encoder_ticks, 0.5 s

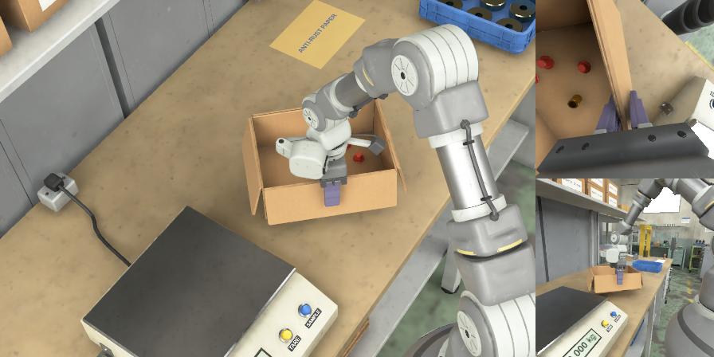R joints -8 43 14 105 -12 39 -59, 466 162 103, -10 1 -100, -99 3 10, 21. Torso joints 205. Camera -464 341 1389, 61 -4 -79, -16 -98 -7
1953,2534,2211,3246,1912,2489,1373,21,205

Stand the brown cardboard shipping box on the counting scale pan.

1954,2483,2230,3257,1903,2530,1344,0,205
